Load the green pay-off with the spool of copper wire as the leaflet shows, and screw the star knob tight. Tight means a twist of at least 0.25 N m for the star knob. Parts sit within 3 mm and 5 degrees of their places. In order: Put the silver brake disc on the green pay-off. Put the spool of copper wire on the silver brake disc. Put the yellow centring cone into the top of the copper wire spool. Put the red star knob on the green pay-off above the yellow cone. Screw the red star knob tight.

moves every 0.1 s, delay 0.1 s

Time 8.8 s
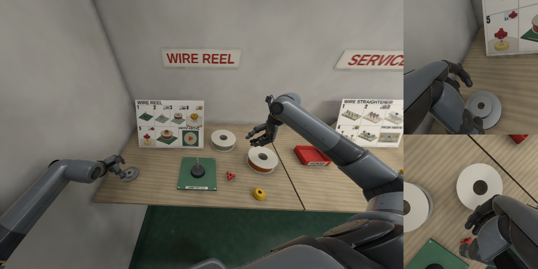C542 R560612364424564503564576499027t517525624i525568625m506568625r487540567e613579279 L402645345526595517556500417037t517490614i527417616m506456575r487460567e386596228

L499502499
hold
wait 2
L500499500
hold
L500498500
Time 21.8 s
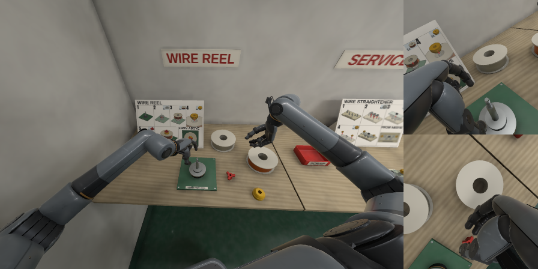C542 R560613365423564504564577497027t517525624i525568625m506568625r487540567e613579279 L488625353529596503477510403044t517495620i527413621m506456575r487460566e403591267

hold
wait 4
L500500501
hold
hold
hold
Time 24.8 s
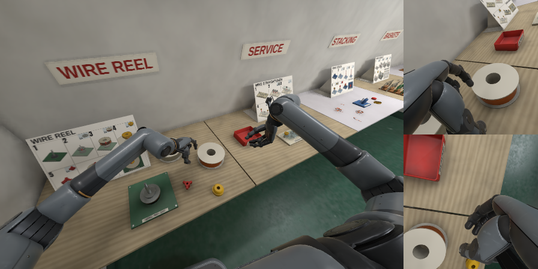C542 R560613365423564504564577497027t517525624i525568625m506568625r487540567e612579279 L488625354529596503477510403044t517495620i527413621m506456575r487460566e403591267

hold
R498502502500499500500 L500501501498496499500
R496505504500498500500 L500502503495491497500
R493507506500496500500 L501503506493487495500
R492509507500495500500 L501504507491484495500
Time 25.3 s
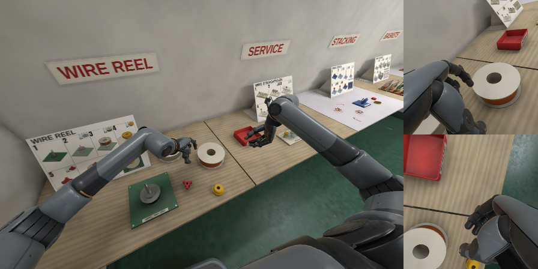C542 R558614366423564501564577499027t517525624i525568625m506568625r487540567e611580281 L488626355533595501489505401044t517495620i527413621m506456575r487460566e405592268

R491510508500495500500 L500504507489482494500
R490511509500495500500 L500504508489480493500
R489511509500495500500 L501505508488479493500
R489512509501495500500 L501505508488479493500
R489512509501494500500 L501505507488479494500e516505506
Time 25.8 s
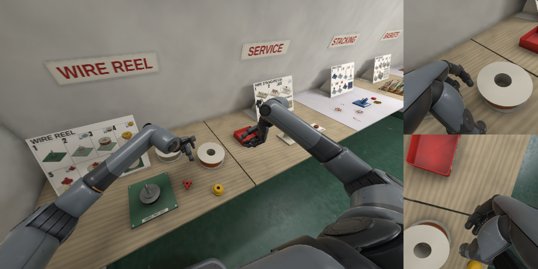C542 R553620371424564494564577505027t517525624i525568625m506568625r487540567e606582287 L489628359545589495524482405044t517495620i527413621m506456575r487460566e412593272

R489512508500494500500 L501506507488479494500
R490511509500495500500 L500506507489479493500
R490511509500495500500 L500505507489479493500
R489511509500494500500 L500505507488479493500
R489512508500494500500 L501505507488479493500
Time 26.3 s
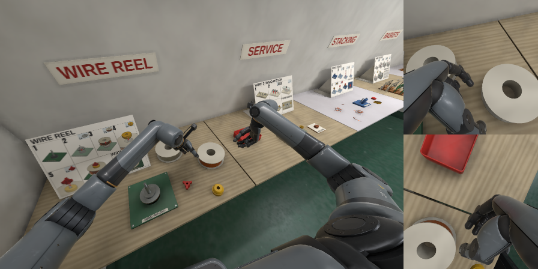C542 R547627375425564485563577512027t517525624i525568625m506568625r487540567e600585293 L490631362558581496554457427044t517495620i527413621m506456575r487460566e420594276

R490512509501495499500 L501505507488479494500
R489511509501495499500 L501505507489479494500
R489511509500495500500 L501506507489479493500e512494508
R489512509500494500500 L501506507488479493500e508488511
R489511509501494500500 L501505506488480493500e506484512
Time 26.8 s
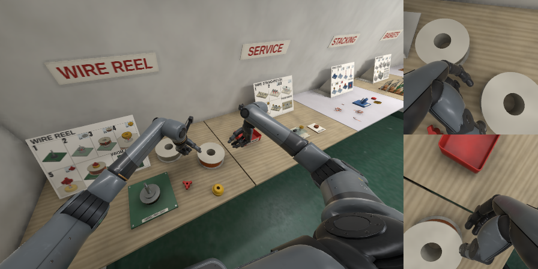C542 R542633380427564477561577519027t517525624i525568625m506568625r487540567e593587300 L491634366569573504569437464044t517495620i527413621m506456575r487460566e426591280

R489511509501495500500 L501505506488480493500e506485511
R489511508500495500500 L501505507489479493500e510489509
R490511508500495500500 L501505506489479493500e513494507
R491509508500495500500 L501503505490482494500e513496505
R493508506500496500500 L500503504492486496500
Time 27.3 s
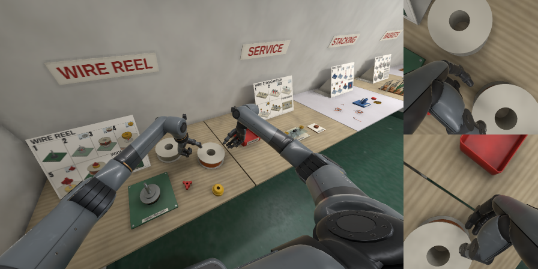C542 R536639384429564469559577525027t517525624i525568625m506568625r487540567e585587305 L492637370574566516566425505044t517495620i527413621m506456575r487460566e432586284

R495505504 L501502503494491497500
R497503502501499500500 L501502502497494498500
R498502501 L501500500499497499500
hold
hold
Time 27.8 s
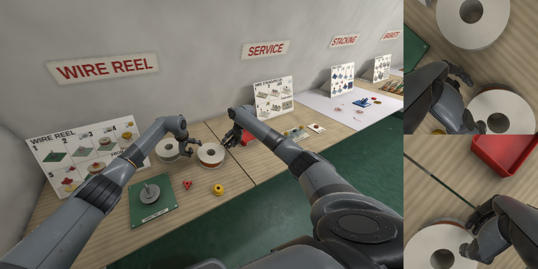C542 R535641386430564468558577527027t517525624i525568625m506568625r487540567e582587306 L492637371574564519562423516044t517495620i527413621m506456575r487460566e434585285

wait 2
L500500500
Li500499500m500500501
Lt500504502i500495502m500499511
Lt500509503i501491503m500490531
Lt500513503i501487503m500462546
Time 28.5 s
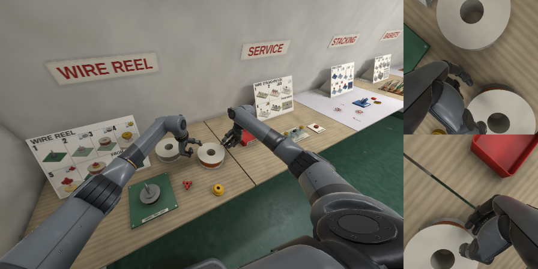C542 R535641386430564468558577527027t517525624i525568625m506568625r487540567e582587306 L492637371574564519562424516051t517499622i528407623m506455589r487460566e434585285

Lt500512501i501489501m500441536
Lm500456518
Lt500505499i500496499m500474501
Lm500488499
hold
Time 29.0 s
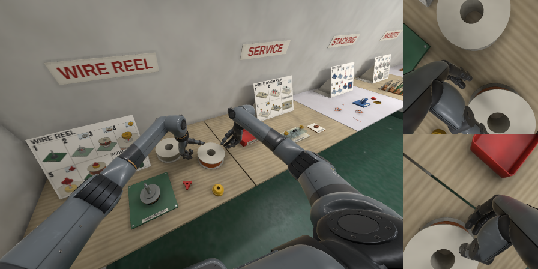C542 R535641386430564468558577527027t517525624i525568625m506568625r487540567e582587306 L492637371574564519562424516096t517513622i529394624m506395625r487460566e434585285

hold
hold
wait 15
R500502499 L500503500t500488502i499505501m500506500
R501505499 L500506499t500483502i499511501m500511500
R501508498 L501510498t500484501i499511501m500511500
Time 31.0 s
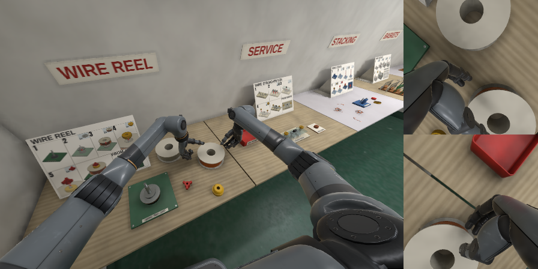C542 R535642386430564468558577527027t517525624i525568625m506568625r487540567e582588306 L492639371574564519562424516087t517503624i528400625m506399625r487460566e434585285

R500510498 L501513498t500489500i499512500m500511500
R500513498 L502517498t500489500i499511500m500512500
R500514498 L503519497t500486500i499511500m500512500
R496512496 L505517498t500485500i499511500m500512500
R491507495 L508513500t500489500i499511500m500512500
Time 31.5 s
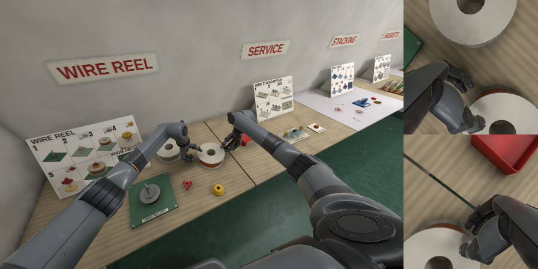C542 R534649384430564468558577527027t517525624i525568625m506568625r487540567e582590305 L494648370574564519562424516044t517480624i527420625m506419625r487460566e437588284

R491501495 L509505502t500492500i499512500m500512500
R493496497 L509498503t500499500i499505500m500511500
R496494498 L506494502t500498500i499506500m500506500
R498495499 L502494501t500499499i500503499m500501499
L500496500t501490498i499507499m500503499r500500498
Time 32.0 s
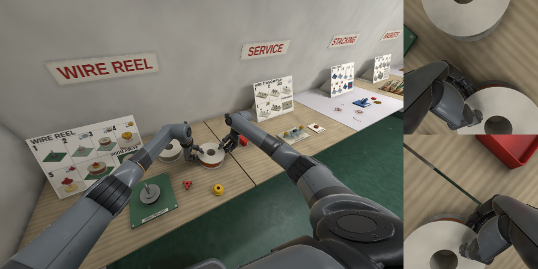C542 R531647383430564468558577527027t517525624i525569625m506568625r487540567e582591305 L497647371574565519562424516028t517475623i526431624m506430624r487460566e440586286

Lt500499500i500502500m500502500r500500501
R500499500 Lt500494499i500504499m500505499r500500499
Lt499504501i500501500m500500501r500500501
Ri500499500 Li500500499
Li500499500m500499500
R499499499 L502498500
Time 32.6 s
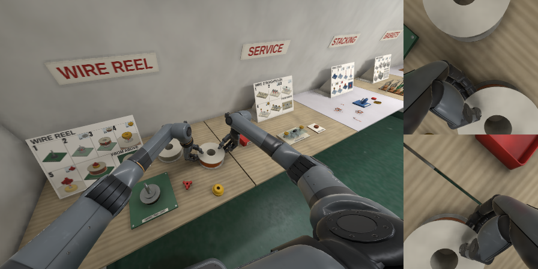C542 R531647383430564468558577527027t517525624i525568625m506568625r487540567e582591305 L497647371574564519562424516026t517474624i526431624m506432625r487460566e440586285

R496497499 L504497501i500501500
R494492498 L505492502i500502500
R493485497m500499499 L505485501m500502499
R490477495500499500500 L502476499i499505500m500505499
R487468492i499492499m500493498 L498467494501500499500i499510499m500509498
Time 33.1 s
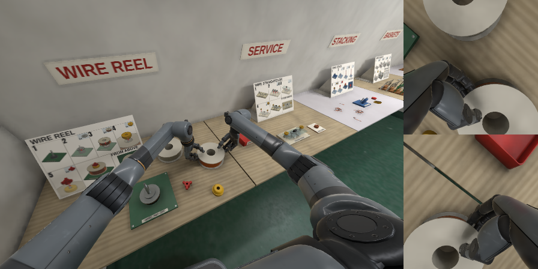C543 R530644381431564468559576526034t517525624i526576626m506575626r487540567e582590303 L498644371573565519563424517034t516475624i526424626m506424626r487460566e439584285

R481459487i499488498m500489497 L491459488i499513498m500512497
R475455481i499486498m500487497 L483455481i499515497m500514496
R470454477i499485497m500486496 L477455477i499516497m500515496
R467457475i499484497m500485495 L472458474i499516497m500516496
R465464472i499483497m500485495 L469465472i499516497m500515495
